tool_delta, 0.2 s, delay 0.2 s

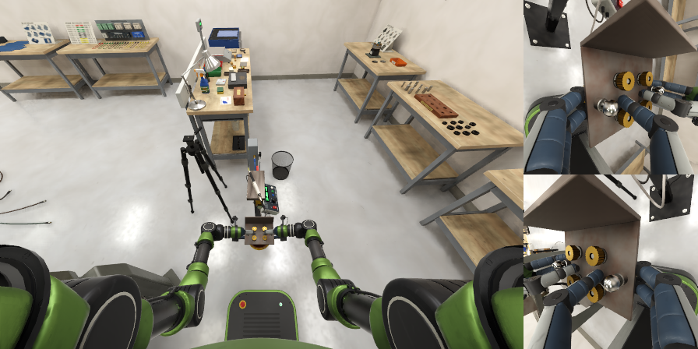R 36 959 333, -62 78 13, 79 62 7, 25, tips 0 -19 146, 12 26 149, -12 20 146. L -61 956 332, 61 77 18, 79 -61 -6, 24, tips 0 19 145, 12 -26 148, -12 -19 146. Base. Head 0 52. Camera 968, 0 79 62, 100 0 0

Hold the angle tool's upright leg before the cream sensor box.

R501498497498500499485t500501500i500491498m500494500 L500501498502500501485t500500500i500509498m500505500 B494500500 E500500
